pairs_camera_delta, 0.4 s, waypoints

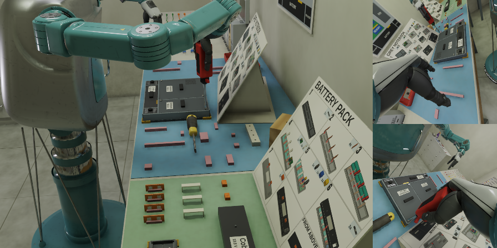R 53 -195 1335, 1 86 52, -42 -46 78, 35, tips 19 13 124, 19 63 125, 4 63 125. L -135 -373 1757, 4 89 45, -66 -31 68, 61, tips 15 6 124, 15 -96 127, 6 -43 74. Base. Camera 624, -5 -89 -45

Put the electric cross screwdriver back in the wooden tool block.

R: position x=+0 y=-3 z=-1 rotation rx=-0.1 ry=-0.1 rz=+0.1 grip=-15 thumb thumb_x=+0 thumb_y=+44 thumb_z=-14 index index_x=+1 index_y=-28 index_z=-13 middle middle_x=+1 middle_y=-14 middle_z=-6 | L: position x=+0 y=+0 z=+0 grip=+1 index index_x=+0 index_y=-4 index_z=-1 middle middle_x=+0 middle_y=+0 middle_z=+0 | base forward=+0 left=+0 turn_left=+0.0
